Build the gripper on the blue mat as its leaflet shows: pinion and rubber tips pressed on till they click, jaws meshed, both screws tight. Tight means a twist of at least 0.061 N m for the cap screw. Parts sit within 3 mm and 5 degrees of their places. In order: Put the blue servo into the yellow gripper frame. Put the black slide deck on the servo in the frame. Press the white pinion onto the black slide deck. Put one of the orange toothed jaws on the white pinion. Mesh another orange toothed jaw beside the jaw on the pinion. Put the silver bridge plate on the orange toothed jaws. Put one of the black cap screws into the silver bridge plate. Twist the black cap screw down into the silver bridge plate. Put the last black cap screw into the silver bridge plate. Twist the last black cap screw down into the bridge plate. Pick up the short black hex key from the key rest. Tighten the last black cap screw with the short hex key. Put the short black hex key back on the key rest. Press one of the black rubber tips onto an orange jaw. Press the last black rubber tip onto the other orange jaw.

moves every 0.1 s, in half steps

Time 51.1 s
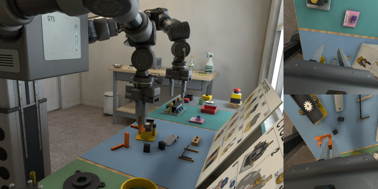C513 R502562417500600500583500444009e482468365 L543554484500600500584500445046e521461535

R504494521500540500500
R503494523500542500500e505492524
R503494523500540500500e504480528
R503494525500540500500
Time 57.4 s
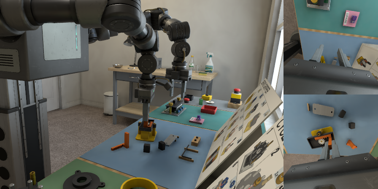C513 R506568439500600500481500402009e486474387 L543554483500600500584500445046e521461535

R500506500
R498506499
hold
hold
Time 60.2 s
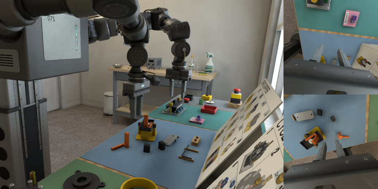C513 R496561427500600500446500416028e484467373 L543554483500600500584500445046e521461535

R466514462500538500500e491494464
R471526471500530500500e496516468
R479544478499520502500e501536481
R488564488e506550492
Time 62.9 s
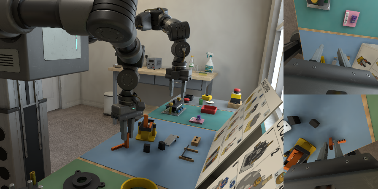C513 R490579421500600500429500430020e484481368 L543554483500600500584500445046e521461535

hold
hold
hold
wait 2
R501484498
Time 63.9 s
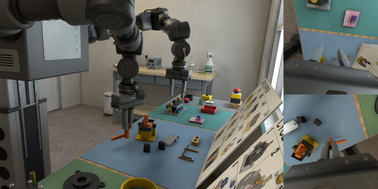C513 R490568421500600500429500430009e483474367 L543554483500600500584500445046e521461535

R506440526500490500500
R512460548500480500500
R518476566499470502500
R521488578500464500500e512486581
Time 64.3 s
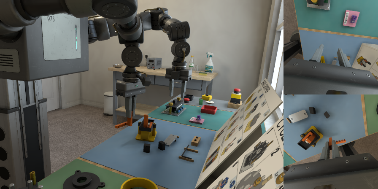C513 R492561431500600500440500420009e484468374 L543554483500600501584500445046e521461535

R523494579500462500500e509488582
R523496579501462498500e506490578
R527496576501464498500
R537498567501466498500
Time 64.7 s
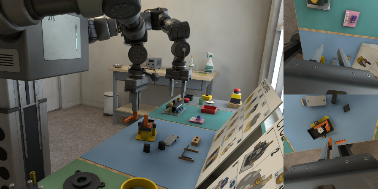C513 R497560446500600500462500408009e485466389 L543554483500600501584500445046e521461535

R548500561500470500500
R561502551500474500500
R562504543500476500500
R547510528501484498500
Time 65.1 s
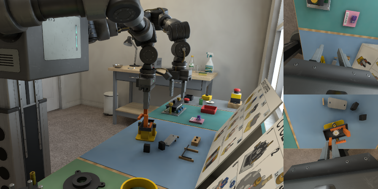C513 R508560455499600499478499402009e485466403 L543554484500600500584500445046e521461535

R522514514501492498500
R507514505
R502512501
R502508501
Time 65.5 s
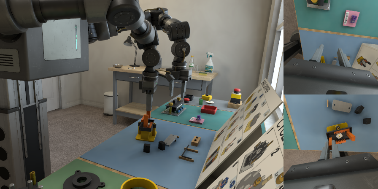C513 R510563456500600500480500402009e484468406 L543554483500600501584500445046e521461535

R502506501
hold
R500502500
hold
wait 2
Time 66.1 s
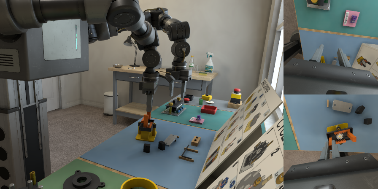C513 R510564457500600500480500402009e484469407 L543554483500600500584500445046e521461535

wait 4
R498504499500498500500
R498508499
R498510499
R500508500
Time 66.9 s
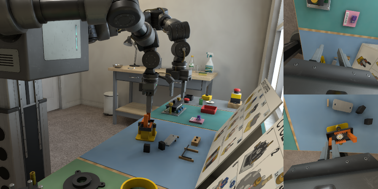C513 R510565456500600500481500402009e485470407 L543554483500600500584500445046e521461535

R500506500
hold
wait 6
R501502498
R502502496
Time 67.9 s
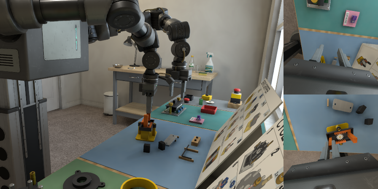C513 R510565456500600500481500402009e485470407 L543554483500600500584500445046e521461535

hold
hold
hold
R501502498
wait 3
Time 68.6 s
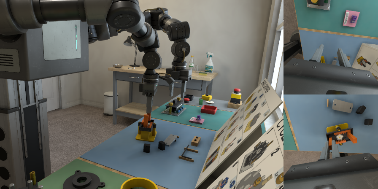C513 R510565456500600500481500402009e485470406 L543554483500600500584500445046e521461535

hold
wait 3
R500500500
R500502500
R499504502
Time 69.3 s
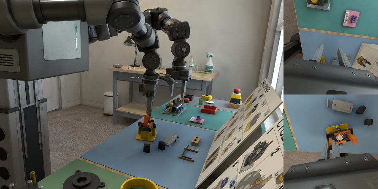C513 R510566456500600500481500402009e485471407 L543554483500600500584500445046e521461535

R499504502
R500504500
R501504498
hold
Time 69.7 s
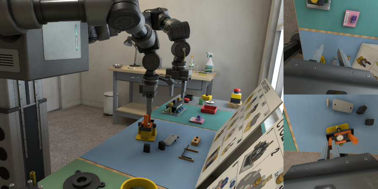C513 R511567456500600500481500402009e485471407 L543554483500600500584500445046e521461535

hold
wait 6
R497502501
hold
R497504501
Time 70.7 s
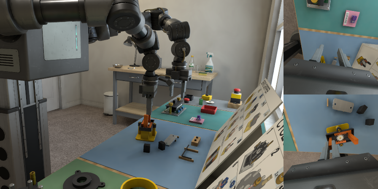C513 R510567456500600500481500402009e485472407 L543554483500600500584500445046e521461535

R498506499
R499506497
R501506498
hold
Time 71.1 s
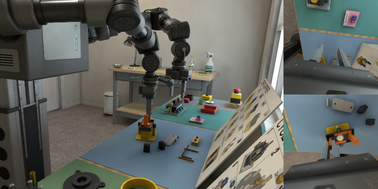C513 R510568456500600500481500402009e485472407 L543554483500600500584500445046e521461535

hold
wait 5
R500504500500500500515
R500502500500500500513
hold
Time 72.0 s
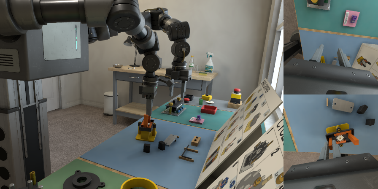C513 R510568456500600500481500402020e485472407 L543554483500600500584500445046e521461535

hold
hold
hold
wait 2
R500482500500500500504
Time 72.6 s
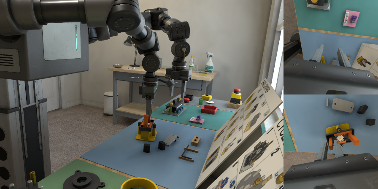C513 R510567456500600500481500402022e485472407 L543554483500600500584500445046e521461535

R500464500
R499440497
R494432489500500500504
R486442466
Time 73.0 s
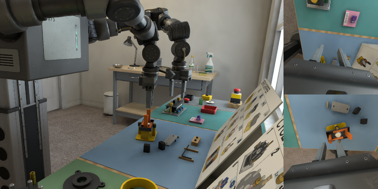C513 R510557455500600500481500402030e484466405 L543554484500600500584500445046e521461535

R480462440e498460432
R474482417
R470492416
R478498443
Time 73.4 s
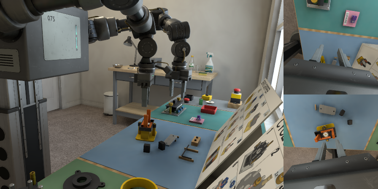C513 R504553439500600500481500402030e484460387 L543554483500600501584500445046e521461535

R490500476
hold
hold
hold
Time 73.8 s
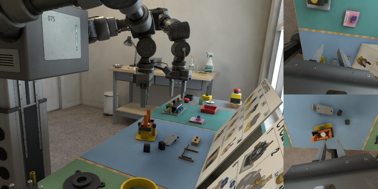C513 R504553439500600500481500402030e484460387 L543554484500600500584500445046e521461535

R490498468 L495502485
R479494437 L491506470
R473494415 L486512451503500499500
R470496411 L482514438505500498500
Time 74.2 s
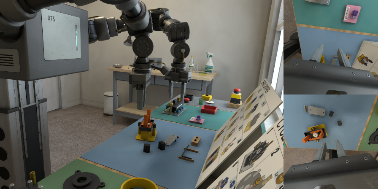C513 R501553428500600500481500402030e482459377 L542555477500600501584500445046e522462531

R471498410 L481518431506500496500e509504426
R472496410 L482518430506500496500
R472494410e469486418 L484520428506500496500
R471492410e464484420 L484522428
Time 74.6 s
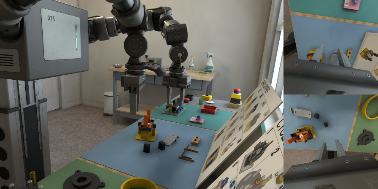C513 R495552411500600500481500402030e478457360 L538559464503600506584501445046e523464516

R468494411 L484524428503500497500
R468498415 L484522430504500495500
R473500430 L482520430506500496500
R481498447 L483518428506500496500
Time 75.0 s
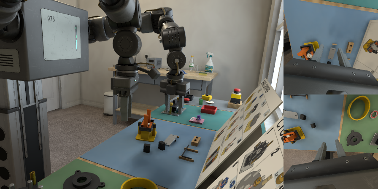C513 R490551395500600500481500402030e470456345 L535563450505599509584501445046e523467500

R490498472 L483520428505500498500
L487524434503500497500
L489534448503500497500
L495548465
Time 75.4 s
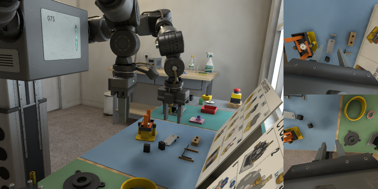C513 R489551393500600500481500402030e468456342 L533569438506599512584501445046e519472485

L500562485e493538471
L504568500
L504554506
L503534508
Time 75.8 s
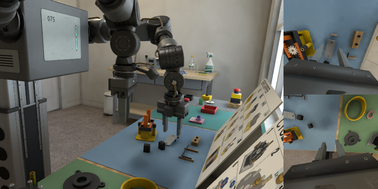C513 R489551393500600500481500402030e468456342 L533580438507599512584501445046e518480480

L505518504
L501512503
L500508500
hold
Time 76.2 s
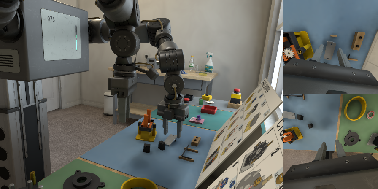C513 R489551393500600500481500402030e468456342 L534583438507599512584501445046e519482481

hold
L499500502
hold
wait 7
L502506501500500500494
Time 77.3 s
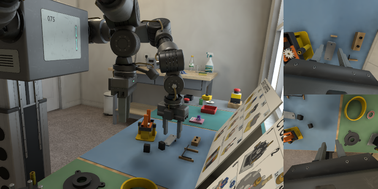C513 R489551393500600500481500402030e468456342 L534583438507599512584501445046e519482481

L501512503
L501514503
L501512503
L501508503
